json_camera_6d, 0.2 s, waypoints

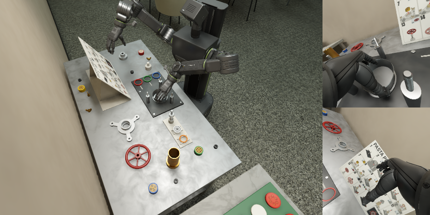R -246 -339 1044, 0 60 80, -64 61 -46, 81, tips 13 -10 103, 18 89 104, 3 89 105, -11 90 102, -24 88 86. L -11 -85 1158, -34 55 76, 49 -58 65, 80, tips 14 9 102, 17 -75 108, 3 -91 105, -11 -89 102, -24 -81 89. Base. Camera 916, 0 -60 -80
{"right": {"position": [-0.246, -0.339, 1.044], "rotation": [0.764, 0.515, -0.388, -0.645, 0.613, -0.457], "gripper": 0.081, "thumb": [0.013, -0.010, 0.103], "index": [0.018, 0.089, 0.104], "middle": [0.003, 0.089, 0.105], "ring": [-0.011, 0.090, 0.102], "little": [-0.024, 0.088, 0.086]}, "left": {"position": [-0.011, -0.085, 1.158], "rotation": [-0.801, -0.595, 0.073, 0.492, -0.583, 0.646], "gripper": 0.080, "thumb": [0.014, 0.009, 0.102], "index": [0.017, -0.075, 0.108], "middle": [0.003, -0.091, 0.105], "ring": [-0.011, -0.089, 0.102], "little": [-0.024, -0.081, 0.089]}, "base": [0.000, 0.000, 0.000]}

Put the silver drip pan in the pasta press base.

{"right": {"position": [-0.246, -0.339, 1.044], "rotation": [0.764, 0.515, -0.388, -0.645, 0.612, -0.458], "gripper": 0.081, "thumb": [0.013, -0.010, 0.103], "index": [0.018, 0.089, 0.104], "middle": [0.003, 0.089, 0.105], "ring": [-0.011, 0.090, 0.102], "little": [-0.024, 0.088, 0.086]}, "left": {"position": [-0.012, -0.085, 1.157], "rotation": [-0.801, -0.595, 0.073, 0.492, -0.583, 0.646], "gripper": 0.080, "thumb": [0.014, 0.010, 0.102], "index": [0.017, -0.077, 0.108], "middle": [0.003, -0.092, 0.105], "ring": [-0.010, -0.090, 0.102], "little": [-0.024, -0.082, 0.089]}, "base": [0.000, 0.000, 0.000]}
